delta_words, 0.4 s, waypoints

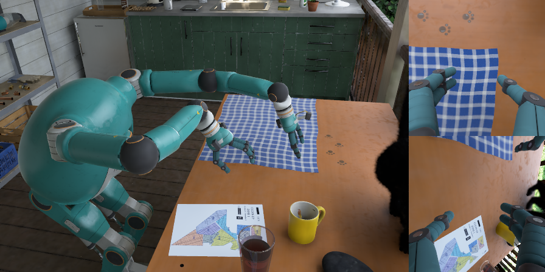R 88 676 972, 57 82 -6, 80 -57 -19, 84, tips 0 -51 146, 12 50 146, -12 50 146. L 322 713 1118, 37 93 -6, -25 3 -97, 74, tips 0 46 145, 12 -45 146, -12 -46 146. Camera 783, -2 50 86, 100 4 0

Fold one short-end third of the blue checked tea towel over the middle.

R left 23 down 8 away 70 tipnear 15 ccw 28 tipleft 7 close 7t500505500i500496500m500495501 L left 1 down 3 away 2 tipaway 0 open 1t500500500i500500500m500500500
